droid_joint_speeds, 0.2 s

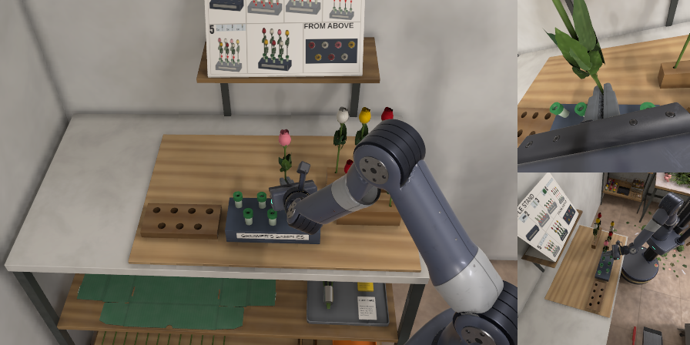R joints -9 49 96 60 -39 -34, 654 -28 957, 79 -43 -44, -48 -88 0, 4. Torso joints 529. Base. Camera -80 624 2014, 55 -42 -72, -65 -76 -5

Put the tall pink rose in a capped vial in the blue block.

[0.00, 0.06, 0.00, -0.06, -0.03, 0.07, 1.00, 0.000, 0.000, 0.000, 0.00]
